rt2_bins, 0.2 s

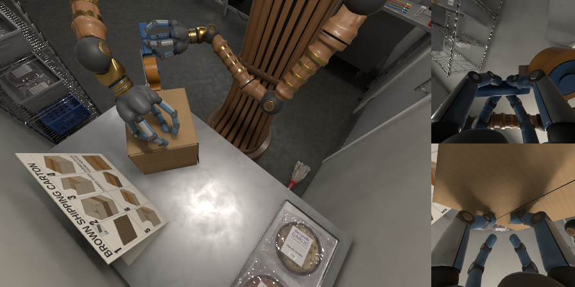R 711 -67 1121, -2 61 -79, -73 53 43, 50, tips 0 -34 178, 36 0 179, 0 36 179, -36 0 179. L 422 -410 1138, 78 -63 -1, 23 30 -93, 25, tips 0 24 175, 20 3 175, -5 -21 175, -22 -3 175. Base. Camera 904 208 1700, -41 -18 -89, -56 82 9

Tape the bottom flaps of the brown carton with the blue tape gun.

0 128 128 128 128 128 128 173 128 128 128 128 128 128 128 128 128 128 128 128 132 132 131 131 126 128 242 128 128 128 128 128 128 128 128 128 128 128 128 128 128 128
